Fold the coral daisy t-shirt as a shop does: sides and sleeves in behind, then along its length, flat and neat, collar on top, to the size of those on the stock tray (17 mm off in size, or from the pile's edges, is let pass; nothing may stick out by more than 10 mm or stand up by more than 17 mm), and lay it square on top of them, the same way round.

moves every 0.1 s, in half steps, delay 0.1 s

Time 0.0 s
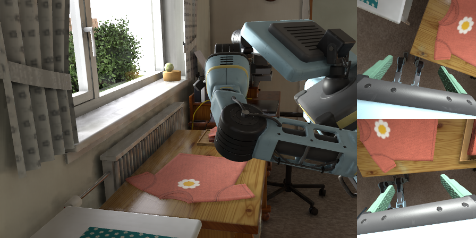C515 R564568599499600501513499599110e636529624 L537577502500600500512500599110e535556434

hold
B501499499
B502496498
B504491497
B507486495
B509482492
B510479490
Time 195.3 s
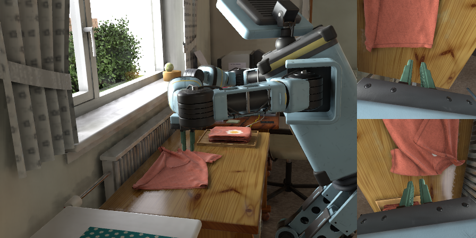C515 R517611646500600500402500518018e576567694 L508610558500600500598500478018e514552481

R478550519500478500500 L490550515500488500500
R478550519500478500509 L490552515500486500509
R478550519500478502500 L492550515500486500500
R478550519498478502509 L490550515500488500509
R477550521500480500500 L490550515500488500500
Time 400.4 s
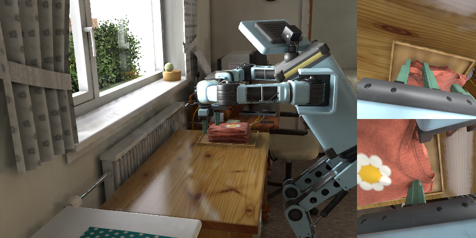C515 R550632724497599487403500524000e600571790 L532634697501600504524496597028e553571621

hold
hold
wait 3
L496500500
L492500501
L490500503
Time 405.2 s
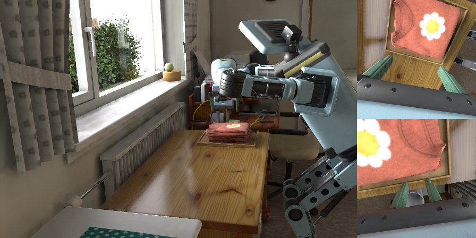C515 R558634735496599487403500525040e610572800 L556603683501600506597500477110e554557604

Le500500498
hold
hold
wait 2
R500498500
hold
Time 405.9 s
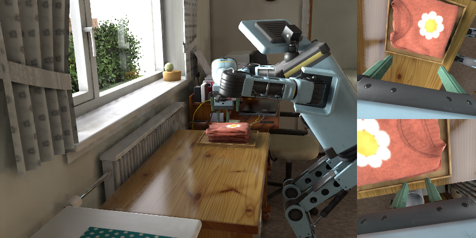C515 R558634735496599487403500525040e610572800 L556603683502600506597500475110e554557603

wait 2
R500500498
R499500494
R499500490
R499502490
R499502492498500500500
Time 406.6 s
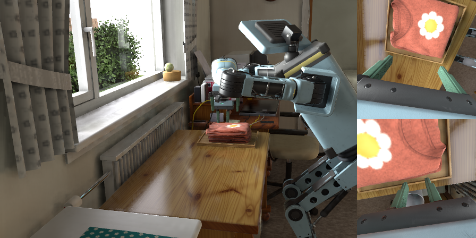C515 R558634734496599487403500525040e610572799 L556603683502600506597500475110e554557603

R497500492
R497500492
R497500490
R499500490
R499500492
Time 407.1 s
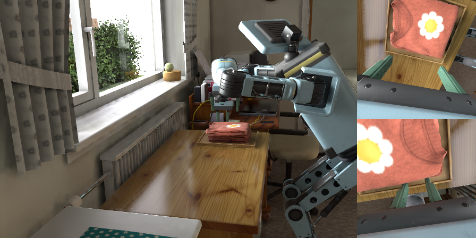C515 R558634731496599486403500525040e608573798 L556603683502600506597500475110e554557603

R499502494
hold
hold
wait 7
R502500504
R503498508
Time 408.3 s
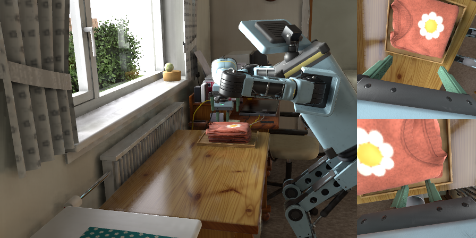C515 R557634730496599486403500525040e607573797 L556603683502600506597500475110e554557603

R503496512
R502494514502500498500
R502494514e507488507
R501492510500500500515
R503472504
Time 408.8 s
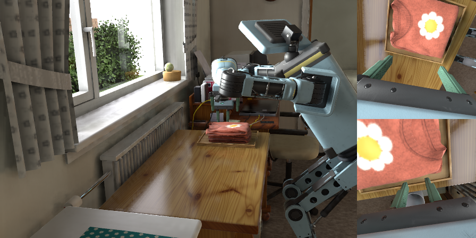C515 R558633733497599487403501525040e609572799 L556603683502600506597500475110e554557603

R506450501500500500530
R506438497
R509440495502500500512
R513448491
R516458488504500498510e495472493
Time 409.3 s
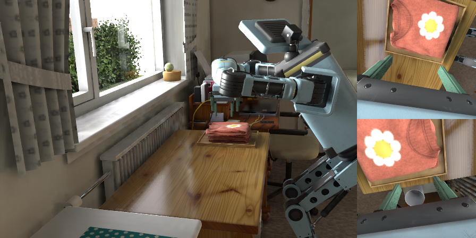C515 R560621733497599487403500525080e610566800 L556603683502600506597500475110e554557603

R516462486504500498500e491472489
R516464484504498498510e493472491
R516462484504500498500e491476489
R516462486504500498510e491478487
R518464486504500498500e493474487
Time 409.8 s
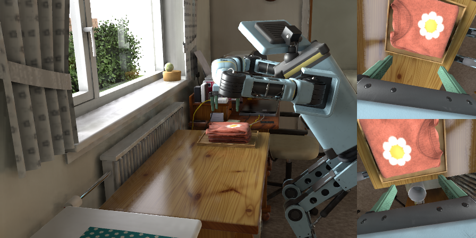C515 R564610729498600490403500524100e609559798 L556603683502600506597500475110e554557603

R518468486504500498500e493476487
R511478491504500498500e495486491
hold
hold
R498500500
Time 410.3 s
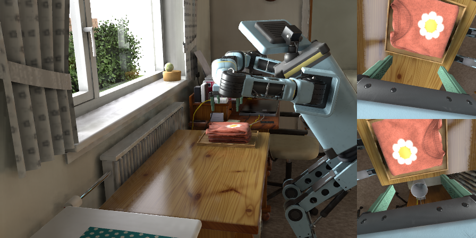C515 R567603727499600494403500524110e608555796 L556603683502600506597500475110e554557603

L502502500500500500485
L514510502502500500500
L528520503502500498477
L534526502502500498500
L534528502502500498482
